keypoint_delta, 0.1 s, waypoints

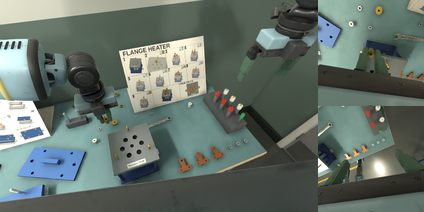R 294 271 341, 1 100 0, 99 -1 13, 110. L -187 433 302, 0 100 1, 94 0 34, 17. Base. Head -7 50. Camera 613, 0 77 64, 100 0 0

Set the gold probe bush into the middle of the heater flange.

R502500500496499499496503500 L547489461486501494517501505 B499500500 E499498
